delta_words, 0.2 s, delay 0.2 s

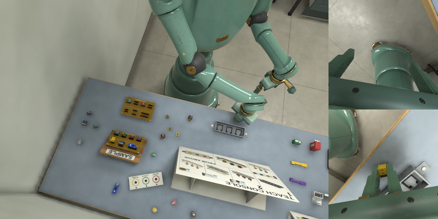R 366 1055 352, 0 100 0, 63 0 -77, 15. L 504 1017 492, 0 100 0, -91 0 -41, 110. Base. Camera 1896, 0 94 35, 100 0 0

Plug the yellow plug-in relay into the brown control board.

R left 4 up 20 away 2 cw 1 close 8 B500500500
